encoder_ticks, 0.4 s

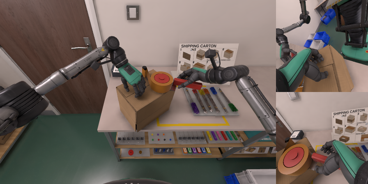R joints 17 42 -9 108 56 -64 51, 523 -213 1051, 8 67 -74, 96 -25 -12, 58, tips 15 11 124, 21 84 125, 4 84 125, -13 84 122, -27 87 109. L joints 67 23 -62 75 -81 92 98, 465 27 1039, 6 -3 -100, 62 78 1, 41, tips 15 -19 124, 20 -74 125, 4 -76 125, -13 -77 121, -28 -79 109. Torso joints 373. Base. Head 0 45. Camera 90 0 1432, 69 0 -72, 0 -100 0
2238,2526,1947,3279,2683,1315,2632,58,15,11,124,21,84,125,4,84,125,-13,84,122,-27,87,109,2805,2311,1343,2898,1124,3092,3158,41,15,-19,124,20,-74,125,4,-76,125,-13,-77,121,-28,-79,109,373,0,0,2048,2048,2560

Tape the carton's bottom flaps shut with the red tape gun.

2368,2527,1873,3180,2738,1160,2607,96,15,-12,123,21,106,124,4,107,125,-13,107,121,-28,104,102,2803,2310,1341,2895,1121,3090,3154,42,15,-19,124,21,-75,125,4,-76,125,-13,-77,121,-28,-79,109,372,0,0,2048,2048,2560
